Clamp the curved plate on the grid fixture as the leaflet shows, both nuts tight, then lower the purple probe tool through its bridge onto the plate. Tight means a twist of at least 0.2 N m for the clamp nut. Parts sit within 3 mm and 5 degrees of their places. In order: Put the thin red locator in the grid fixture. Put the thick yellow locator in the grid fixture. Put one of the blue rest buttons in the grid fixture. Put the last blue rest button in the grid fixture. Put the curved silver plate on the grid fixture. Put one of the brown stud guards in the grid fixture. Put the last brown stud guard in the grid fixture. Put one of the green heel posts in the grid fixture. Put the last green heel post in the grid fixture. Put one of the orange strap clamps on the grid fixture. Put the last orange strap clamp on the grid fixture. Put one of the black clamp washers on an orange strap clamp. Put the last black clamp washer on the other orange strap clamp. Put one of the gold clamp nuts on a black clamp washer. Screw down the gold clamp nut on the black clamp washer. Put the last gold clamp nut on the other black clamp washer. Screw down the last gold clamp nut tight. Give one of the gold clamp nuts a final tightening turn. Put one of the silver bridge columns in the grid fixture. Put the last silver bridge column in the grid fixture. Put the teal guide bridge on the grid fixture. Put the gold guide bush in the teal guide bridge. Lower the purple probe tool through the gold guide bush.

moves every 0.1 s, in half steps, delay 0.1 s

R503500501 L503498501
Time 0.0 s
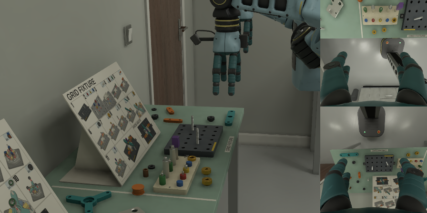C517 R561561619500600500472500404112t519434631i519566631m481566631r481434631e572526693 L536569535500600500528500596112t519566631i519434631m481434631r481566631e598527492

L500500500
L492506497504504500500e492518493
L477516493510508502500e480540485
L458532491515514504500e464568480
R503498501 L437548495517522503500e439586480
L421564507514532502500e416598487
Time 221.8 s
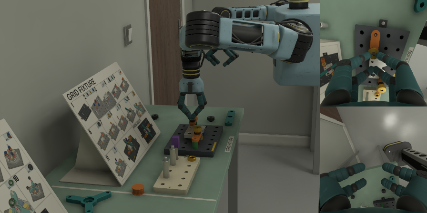C517 R559605735500600500587500450030t519477609i519523609m481523609r481478609e632553758 L520621630499600502599501490010t518513630i519487630m481495629r481505629e524539557

hold
L499500498i500540471m500534472r500466472
L499494498497498499500t501479490i500532481m500526482r500474482
L500486500496494497500t501492497i500514494m500507495r500493495
L502484499496474497500t501502501i500499501m500491502r500509502
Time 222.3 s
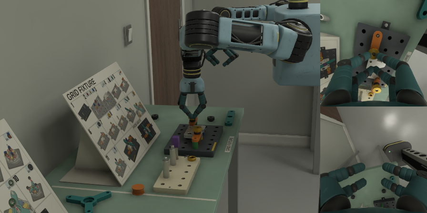C517 R559605736500600500587500450030t519477609i519523609m481523609r481478609e632553758 L520621630499600501600501497010t517513630i519487630m481495629r481505629e524539558

L507486501500448500500t501502501i500497501m500490502r500510502
L513494500500422500500t501504501i500494502m500491502r500509502
L517500503500404500500e500490509
L516500506500396500500e500488513
L515500508500392500500e499488516
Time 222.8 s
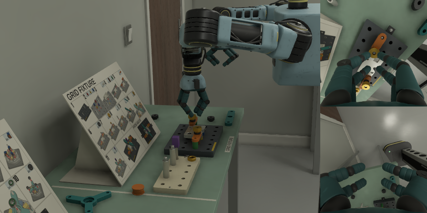C517 R559605735500600500587500450030t519477609i519523609m481523609r481478609e633553758 L521619630500600499594500533014t518516631i519485631m481486631r481515631e524537559

L515500508500390500500e499490516
L514500511500390500500
L512500512501396502500
L508500512501406502500
L503500507500434500500
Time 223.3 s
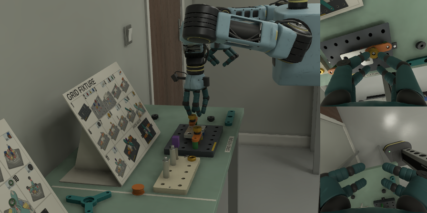C517 R559605735500600500587500450030t519477609i519523609m481523609r481478609e632553758 L524619633500600499545500590016t519516631i519484631m481485631r481515631e523535562

L502500504500464500500
hold
hold
hold
hold
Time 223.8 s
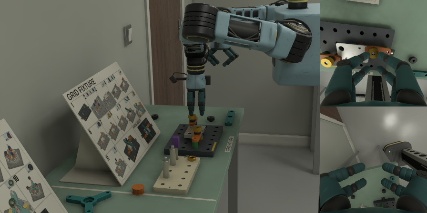C517 R559605735500600500587500450030t519477609i519523609m481523609r481478609e632553758 L524619634500600499517501599016t519516631i519484631m481485631r481515631e523535563

L505508496
L506516495
L506516495
hold
L505506496
Lt500499500
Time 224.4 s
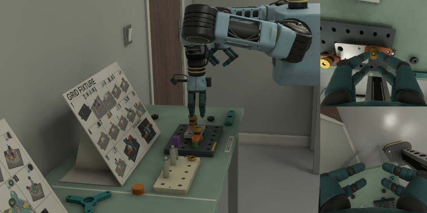C517 R559605735500600500587500450030t519477609i519523609m481523609r481478609e632553758 L525621634500600499517501599015t519516631i519485631m481485631r481515631e523535564

hold
hold
L505510496499508498500t500495500i500504500m500505500r500495500
L504514494499518498500
L502516490501542497500t500495500m500505500
L498518486501566497500t500495500r500497500
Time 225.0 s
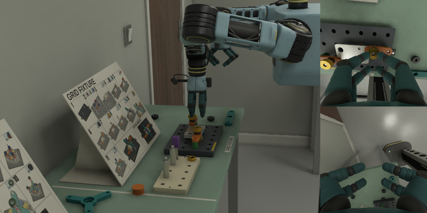C517 R559605735500600500587500450030t519477609i519523609m481523609r481478609e632553758 L525621634499600499523501597013t519514631i519485631m481488631r481512631e523535564

L493518481501596497500e500512487
L488518479498620496500t499499500i500501500e500512487
L483520479496638497500t499490495i500516493m500517492r500484492e500510491
L482520482496644497500t499481489i500529484m500529482r500472482
L479520484496646497500t499479488i500532482m500528481r500472481
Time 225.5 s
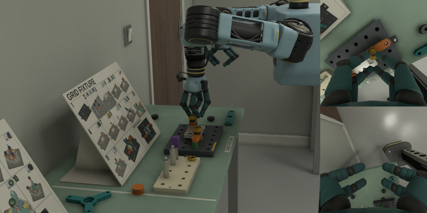C517 R559605736500600500587500450030t519477609i519523609m481523609r481478609e632553758 L523621631498600501582501557009t520511630i519486630m481495629r481506629e523536560

L479518488496644497500t499479489m500526482
L480518492495626498500t498478488i500533480m500528480r500473481
L484518494495600498500t498477488i500534480r500472480
L488518494495564498500
hold
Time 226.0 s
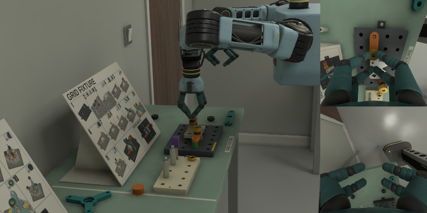C517 R559605736500600500587500450030t519477609i519523609m481523609r481478609e632553758 L520621631499600501596501474009t521511630i519486630m481495629r481505629e523539558

hold
hold
hold
hold
L494518492496522500500
L492518493496538500500
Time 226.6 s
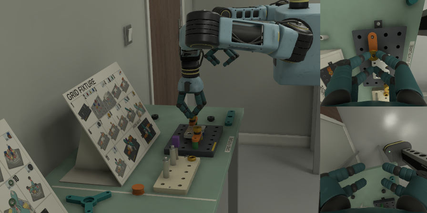C517 R560605736500600500587500450030t519477609i519523609m481523609r481478609e632553758 L519621631500600502594501465009t522511630i519486630m481495629r481505629e523539558

L492518493496538500500
L493518490e497500512
hold
hold
hold
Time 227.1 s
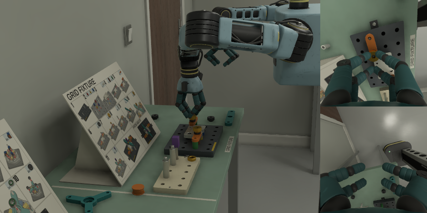C517 R560605736499600499587500450030t519477609i519523609m481523609r481478609e632553758 L519621632501600502586500449008t522511630i519487630m481495629r481505629e523539559

Lt497478489i500532481m500527481r500473481
L496514487t498480490i500529484m500524484r500476484
L496508487t498489495i500518492m500512493r500488493
L496500487t497501500i500503499m500495500r500504500
L496490487t497505501i500498501m500489502r500510502
L498486486496488502500t496505501i500497501
